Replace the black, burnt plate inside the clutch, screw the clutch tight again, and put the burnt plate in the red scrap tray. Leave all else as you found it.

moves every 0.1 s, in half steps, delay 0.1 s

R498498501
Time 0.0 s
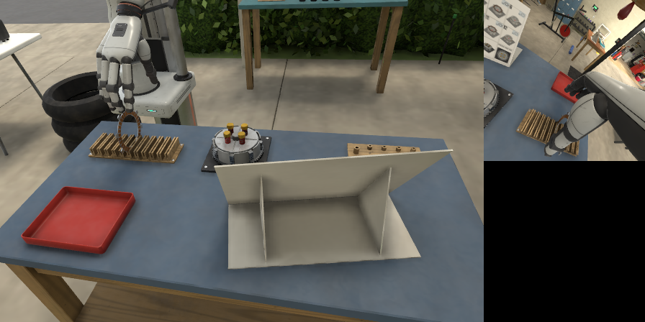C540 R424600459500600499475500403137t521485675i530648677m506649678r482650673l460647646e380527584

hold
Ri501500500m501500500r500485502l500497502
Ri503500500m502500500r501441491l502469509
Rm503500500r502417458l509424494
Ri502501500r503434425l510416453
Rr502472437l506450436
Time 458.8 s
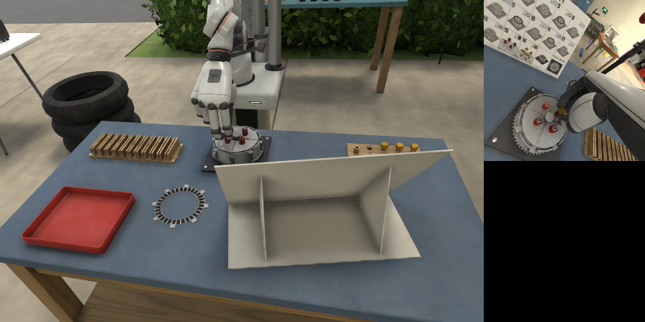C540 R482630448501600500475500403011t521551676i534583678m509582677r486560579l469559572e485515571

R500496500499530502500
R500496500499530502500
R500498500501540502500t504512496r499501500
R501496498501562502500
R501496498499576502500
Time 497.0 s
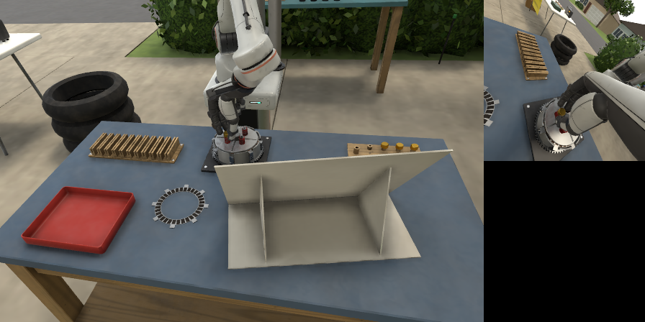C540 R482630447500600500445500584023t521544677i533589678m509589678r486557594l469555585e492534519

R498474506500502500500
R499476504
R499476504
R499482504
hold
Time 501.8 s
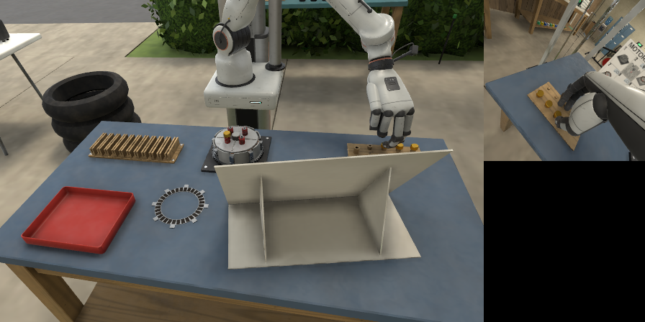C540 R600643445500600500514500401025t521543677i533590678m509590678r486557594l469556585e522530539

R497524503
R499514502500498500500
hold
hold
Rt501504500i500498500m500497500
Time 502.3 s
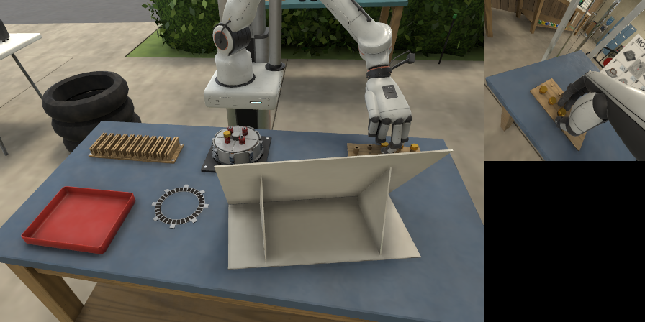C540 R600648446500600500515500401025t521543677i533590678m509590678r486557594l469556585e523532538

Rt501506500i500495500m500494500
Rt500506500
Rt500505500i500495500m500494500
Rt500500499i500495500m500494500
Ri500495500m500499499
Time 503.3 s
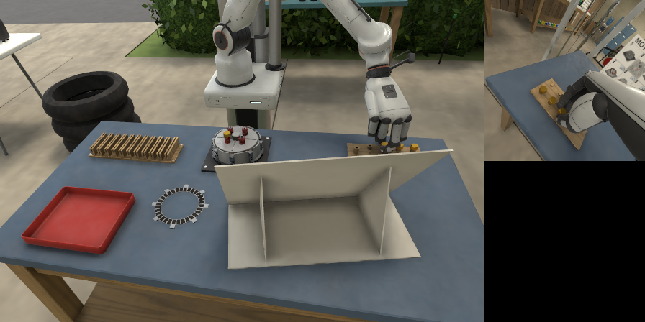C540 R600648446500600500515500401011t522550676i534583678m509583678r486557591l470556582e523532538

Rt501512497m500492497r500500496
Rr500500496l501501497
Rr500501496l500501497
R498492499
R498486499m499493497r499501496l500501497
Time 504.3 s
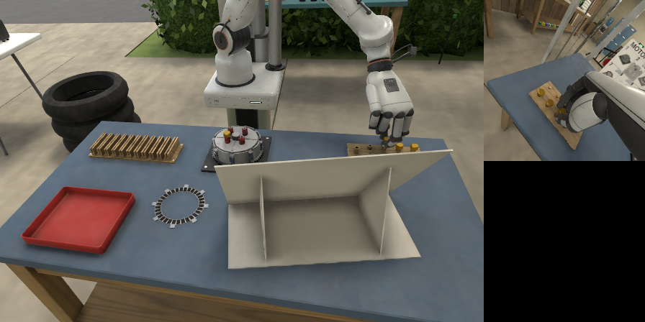C540 R600642446500600500516500401011t522550677i534582678m509582678r486559580l469559573e521530539

R459444504500466500500
R446460506502464501500t500514495i499494498m500492496
R442478505502466499500t500516495i498493498m500491496
R442488505502468499500t501518495i498492498
R440488505502470499500
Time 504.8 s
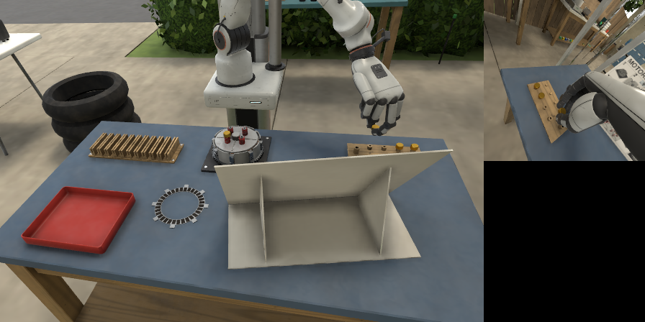C540 R588632447500600500544500410010t522551676i534582678m509582678r486561580l469559572e509523545

R444488504502472499500
R448490505501474498500m499490495
R448490505500474500500
R448490505502474501500
R444490504502470499500
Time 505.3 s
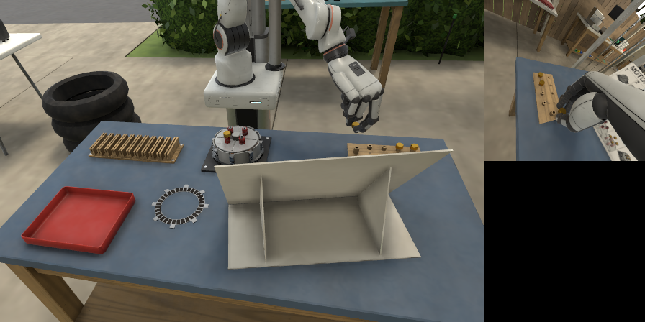C540 R574629448500600499566500425010t522551677i534582678m508582678r486561580l469559572e500520549

R442490505502468499500
R440488505502468499500
R433488507502466501500
R420488507502460501500
R410484508502454499500
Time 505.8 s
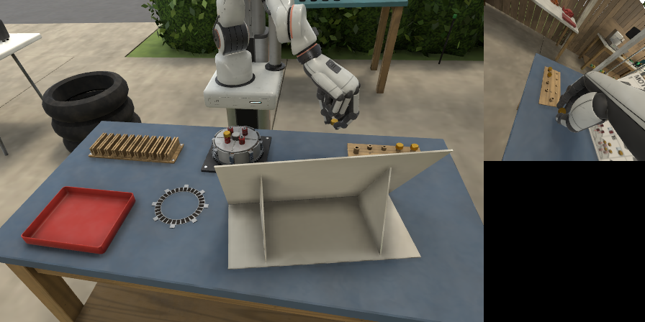C540 R558627449500600499586499448010t522551677i534582678m508582678r486561580l469559572e494519550

R401482508504448499500t500517494m500491496
R395482510504444501500
R393482509506442502500
R391482508506442502500
R391484508505444504500
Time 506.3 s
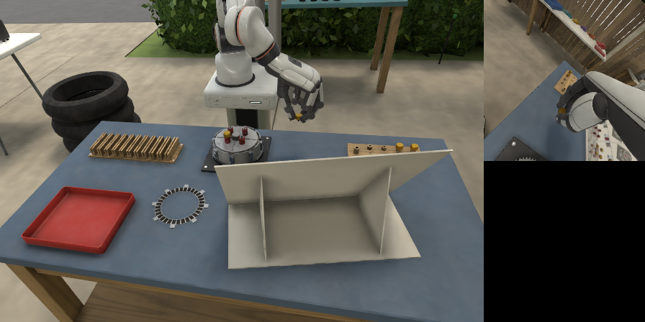C540 R531622452501600498600498497010t522551677i534582678m508582678r486561580l469559572e488519546

R390488510505444504500
R392492511507444504500
R397494508507448504500
R403500508505466506500
R420508509505486506500
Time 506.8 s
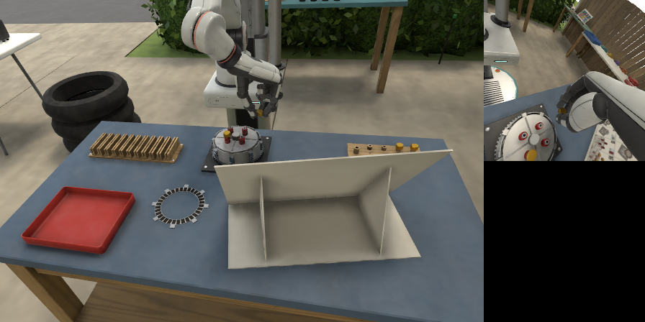C540 R503619454502600498589499545010t522551677i534582678m508582678r486561580l469559572e483523535

R450522508
R476532503
R493528504
R497516503t499515495i499493497m500492497
R499512504t499517494i499492496m500491496
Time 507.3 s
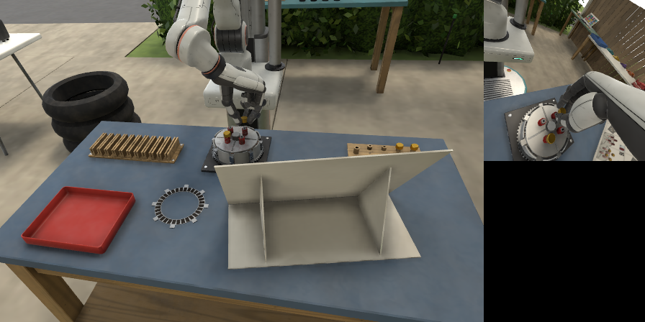C540 R494625455500600500588500548010t522551677i534582678m508582678r486561580l469559572e480525532

R499512504t499512496i499495498m500493497r499501499
hold
hold
hold
hold
hold
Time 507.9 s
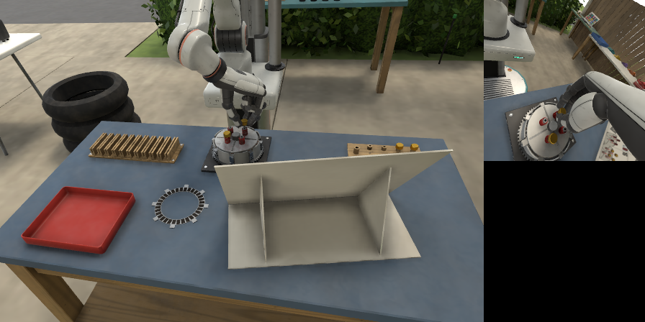C540 R494627456500600500588500548011t521550677i534582678m509582678r485561579l469559572e480526531

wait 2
R499500504
R499502504
R499502502
R499504502
R499504502
R499504502
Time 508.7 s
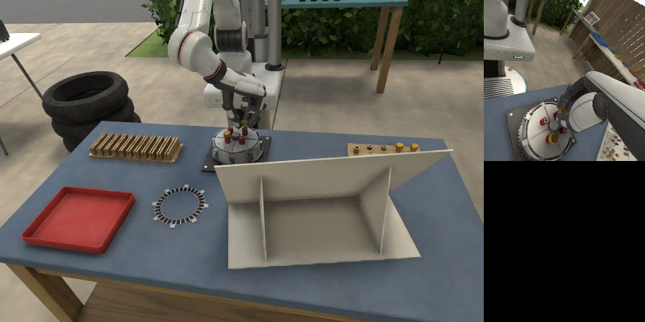C540 R494628456500600500588500548011t521550677i534582678m509582678r485561579l469559572e480526531

R499504502t501512497
R499504504
R499504504t501513496
R499504504
R499504504
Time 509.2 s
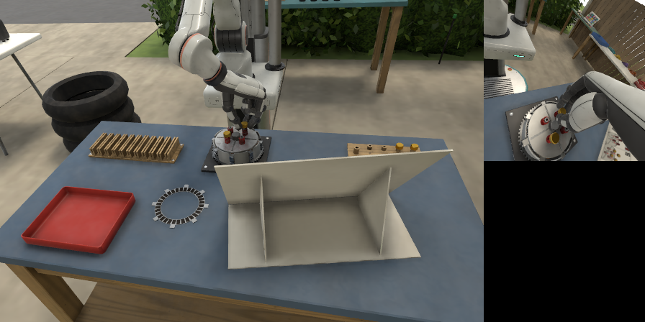C540 R494629456500600500588500548011t521550677i534582678m509582678r485561579l469559572e480526530

R499504504t501514496i499494498m500492497
R499502504t501516495m500492496
R499498502t502518494i498493498m500491496
hold
R499498504
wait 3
R499498504500546500500
R499498504500592500500t501517495m499492497
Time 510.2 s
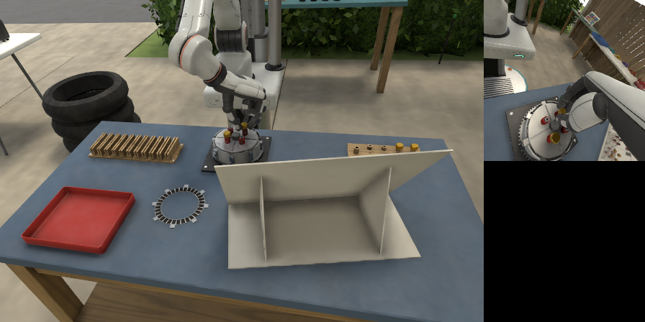C540 R494630456500600500588500548010t521550677i533581678m509582678r485561579l469559572e480526530

R498498506498610499500
R500498506498610501500t501516495i499494498
R501498504498602501500t501515496
R501498504496596501500i499495498
R501498504496582501500
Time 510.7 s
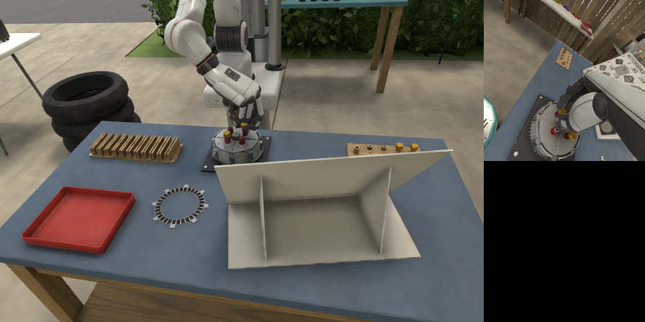C540 R494630456500600502591501458010t521550677i534581678m508582678r485561579l469559572e481518553

R501498504495566503500
R501498504497556503500
R501500504497554503500
R501500504498548501500
R501498504498536501500
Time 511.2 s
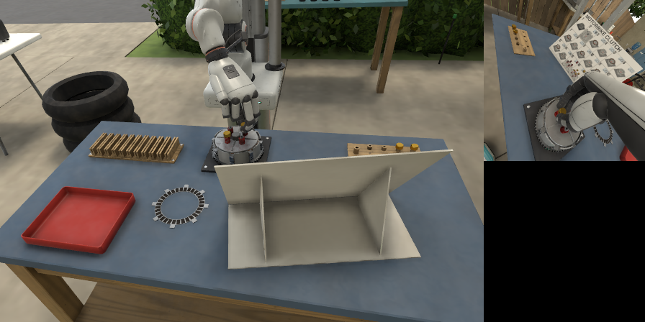C540 R494630456500600501548501412010t521551677i534582678m508582678r485561579l469559572e485515572

R501500502499530502500
R499500502499528502500t502513496
R499500502499526502500
R501500502499526502500
R501500502499528502500
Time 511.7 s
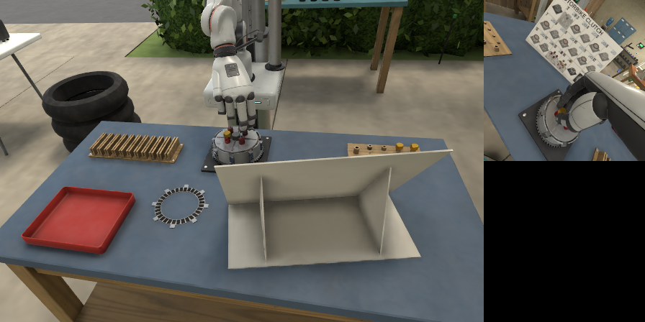C540 R494630456500600500520500402010t522551677i534582678m508583678r485561579l469559572e485515578

R501500502499528502500
R499500502500528500500
R499500502500528500500
R501500502499528502500
R499500502499530502500
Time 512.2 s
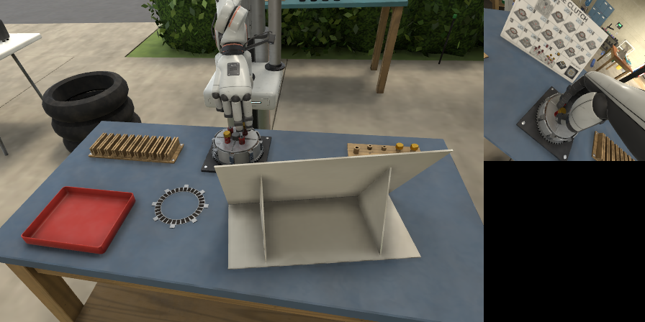C540 R495630456501600500494500400010t522551677i534582678m508583678r485561579l469559572e484516580

R499500502501530502500
R499500502501530502500
R499500502499528502500
R499500502500534500500
R500500500500554500500
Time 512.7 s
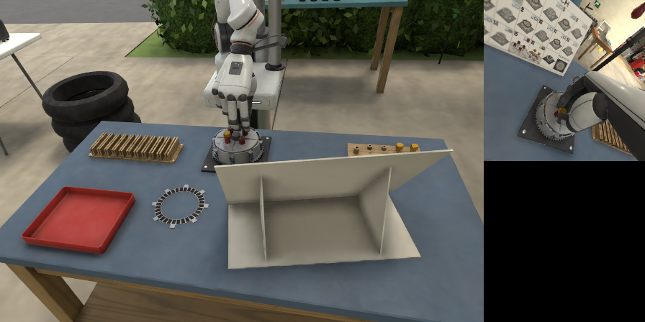C540 R495630456500600500467500406010t522551677i534582678m508583678r485561579l469559572e484516578

R500500500501570502500
R500498500501584502500
R498500499501594502500
R499500498501602502500
R498498499502606501500t499514496m500493497
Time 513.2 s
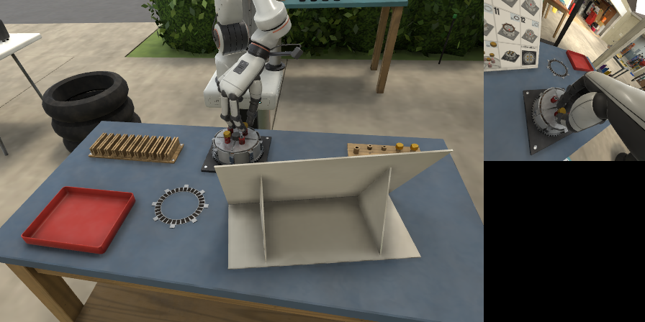C540 R495630456501600499415500448011t522550677i534582678m509582678r485561579l469559572e488516563

R498498499502608501500
R498500499502610501500
R498500499502608501500
R496500501502610499500
R496500501502610499500
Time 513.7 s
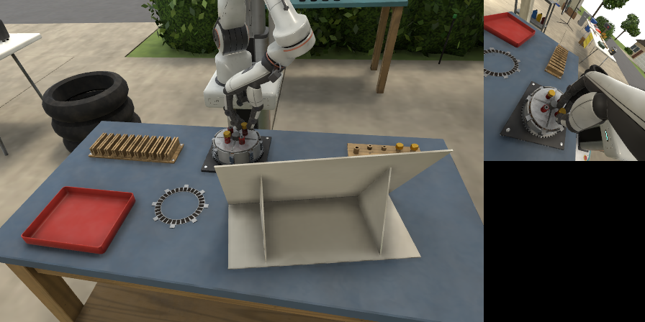C540 R495630456499600498411500545011t522550677i534582678m509582678r485561579l469559572e497524536

R496500501501610498500
R496500501501610498500
R495498503501610496500
R497498503499606496500
R497498503499610498500
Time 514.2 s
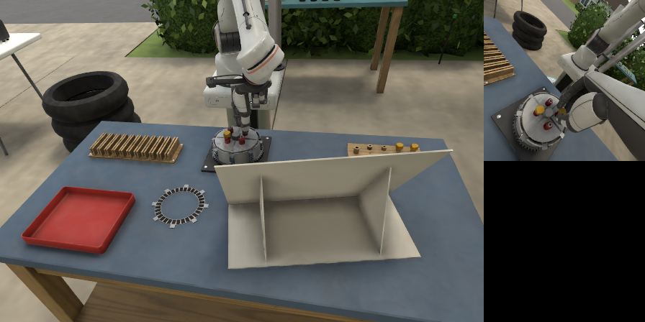C540 R495630455498600500493500600011t521550677i534581677m509582678r485561579l469559572e491533520

R497498503499594498500
R497498503497550495500
R497498503497514495500
hold
hold
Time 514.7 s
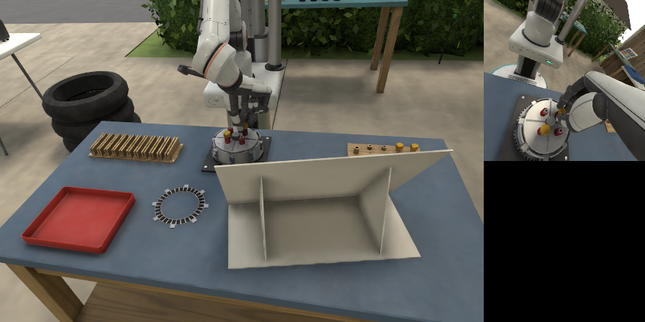C540 R494630456499600501554500584011t520550677i534581677m509582678r485561579l469559572e484531521

Rt501509497i499497499m500496498
Rt500501500i500499500m500499500
Rt500499500i500501500m500501500l500500501
Rt500499500i500502500m500502500l500500501
Rt500499500i500502500l501500500
Rl501500500
Rt500497500i500504500m500504500
Ri500502500
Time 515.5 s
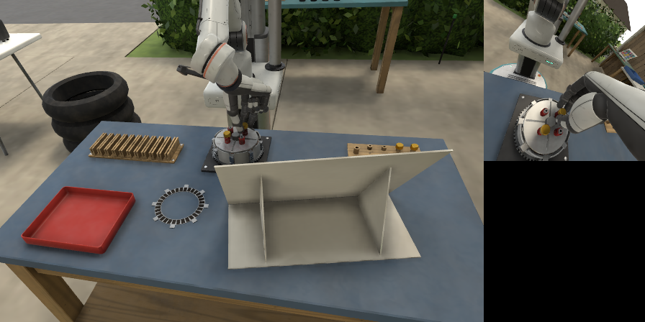C540 R494630456500600500554500584016t520547677i534583678m509584678r485561579l469559572e484531522

Rr500499502l500499502
Rt501500499i500501500r500500505l500500504
R499494502500484500500m500499499r500499506l501499505
R499486502500444500500r500499504l502497508
R502482501500408500500t500501500r501496506
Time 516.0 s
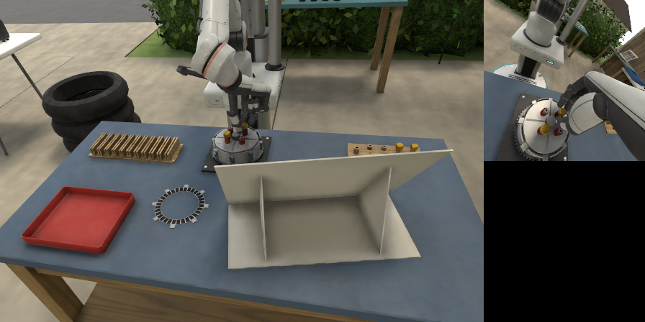C540 R494630456500600500550500587021t521545677i534586678m509588678r485560584l468559576e484531521

R504484499500394500500r501497506l501498504
R502490501499390502500r500498505l500500503
R501496502501392502500r500500503
R501498502501392502500r500500502
R501498502501388502500
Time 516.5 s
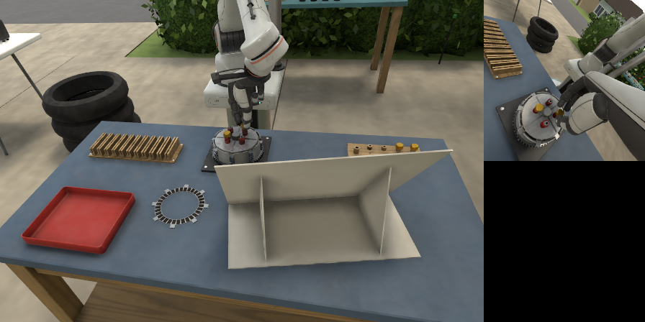C540 R495627455501600499460501592020t521546677i534587678m509587677r486557592l469556584e494530524

R501496504499388502500
R501496504499390502500
R501496504499390502500
R501496504499390502500
R499496504498392499500
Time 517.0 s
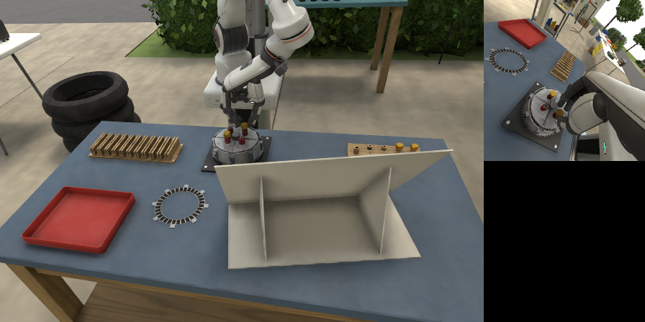C540 R495627456501600501401501511020t521546677i534587678m509587677r486557593l469556584e495520545

R498498506498394499500
R498498506498398499500
R500496506499412498500
R499496504499420498500
R499498504497430497500
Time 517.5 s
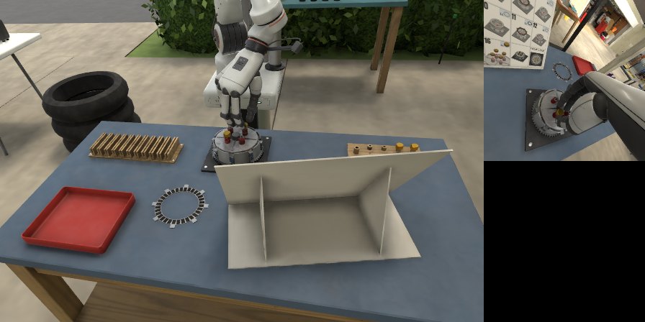C540 R495627456500600502434501425020t521546677i534587678m509587677r486557593l469556584e485515571

R497498503497448497500
R497496503496462499500
R498496501498468499500
R498498501499470498500
R498498499499470498500
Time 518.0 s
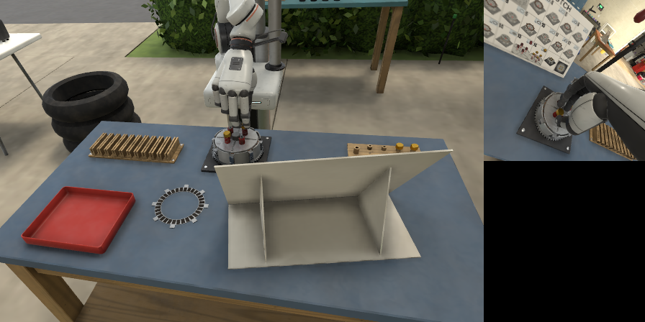C540 R495626457499600501476500403020t521546677i534587678m509587677r486557593l469556584e484516581

R498498501499470498500
R498498501501468498500
R498500501501470498500
R498500499499470498500
R498498501499470498500
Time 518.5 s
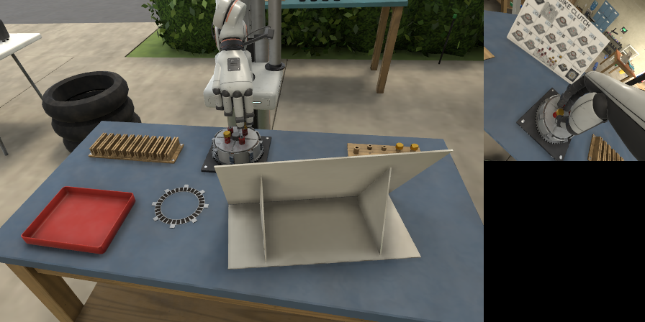C540 R495626457499600501505501400020t521546677i534587678m509587677r486557593l469556584e485516581

R498498501501472498500
R498500499501472498500
R498500499501470498500
R498498501501470498500
R498498501501462498500
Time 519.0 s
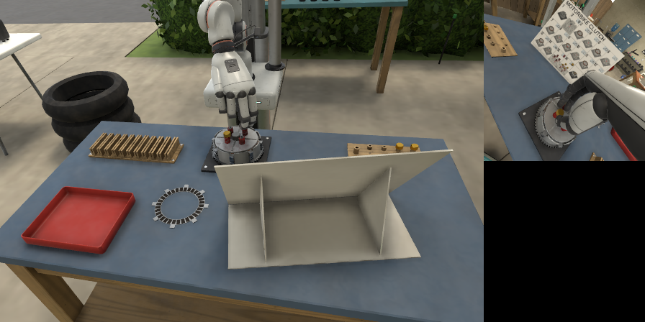C540 R494626456499600500532500405020t521546677i534587678m509587677r486557593l469556584e485515578

R499500502501452498500
R498500499501448498500
R498500499501446498500
R498500501501434498500
R498500501501420498500
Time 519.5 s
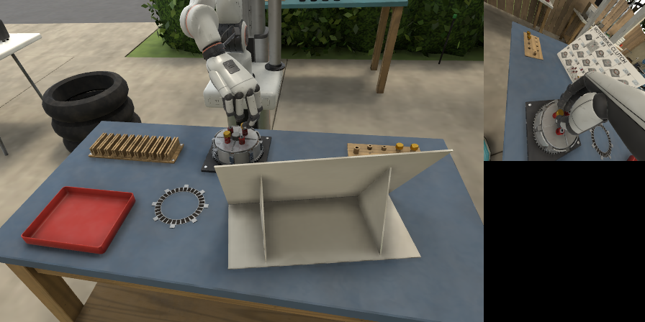C540 R494626456499600500569500428020t521546677i534587678m509587677r486557593l469556584e484515567

R496502499502408499500
R496506499504398499500
R496512499504394499500
R498518499504390499500
R498518499506408500500
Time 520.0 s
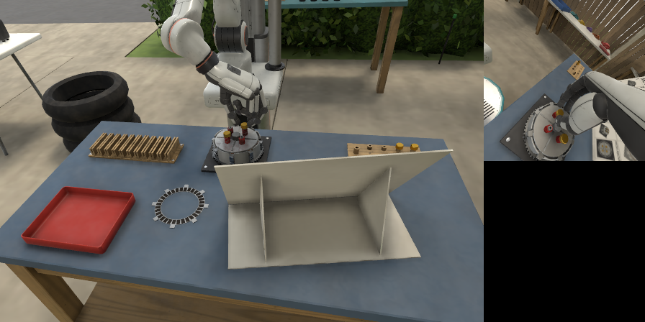C540 R494627456500600497600500507020t521546677i534587678m509587677r486557593l469556584e479521542

R498512501506450502500
hold
hold
hold
R501500502t500503500i500497500m500497500
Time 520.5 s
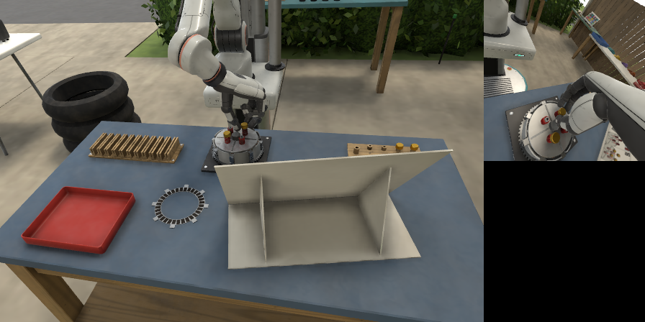C540 R494630456500600499588500548020t521546677i534587678m509587677r486557593l469556584e479526530

R502498501t501504499i500499500m500499500
Rt500502500m500499500
Rt500499500i500496500m500496500
Ri500496500
Ri500496500m500496500
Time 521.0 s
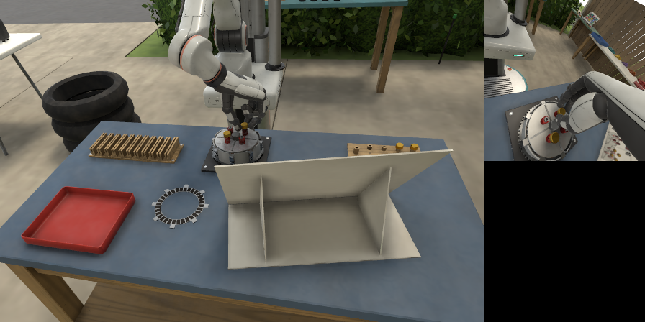C540 R494630455500600500588500548016t521548677i534585678m509584678r486557593l469556584e480526530

Rt500503500i500499500m500500499
Rt501507498i499498499m500498499r500501498l501500498
Rt501511497i499496498m500497498r500500496l501501496
R499500504500508500500t501509497m500496498r500500496
R499498504500546500500i499495499r500500496l501501496
R499498504500586500500t501509498m500496499r500500496l501501497
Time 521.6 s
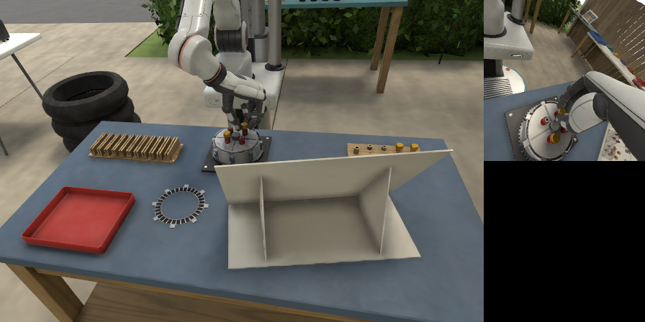C540 R494630455500600501594500534012t521549676i534582678m509582677r486557589l470557580e479525533

R498498506498606501500t501510498m500495499r500501496l500501497
R498498506498610501500t501512497i499495498r499501496l500501497
R498498506496602501500i499494498m499494498r499501496l500501497
R498500506496594501500t502512496r499501496l500501497
R499498504496582501500l500501497
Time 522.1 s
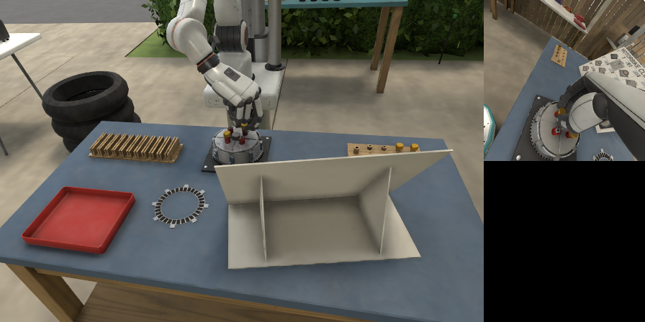C540 R494630456500600502587501451011t520549676i534582678m509582678r486558583l469559575e481518553

R501498504495568503500r500502498
R501498504497556503500
R501500504497554503500
R499500504498548501500m500494497r499502499l500500499
R499498504498536501500
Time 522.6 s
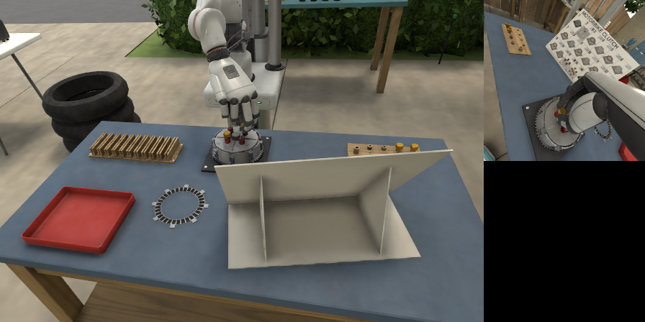C540 R494630456500600501544501410011t520550676i534582678m508582678r486560580l469560573e485515571

R499500504499530502500
R499500504499528504500
R501500504499528504500
R501500504499528502500
R499500502500528500500
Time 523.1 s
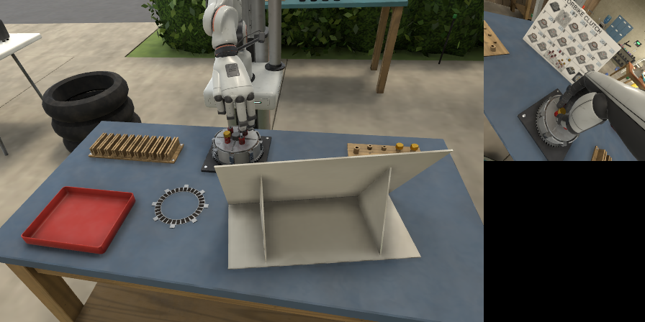C540 R494630456500600500517500401011t521550676i534582678m509582677r485561579l468560572e485515578

R499500502501528502500
R499498504501528502500
R499500504499528502500
R499500502499528502500
R499498502501528502500
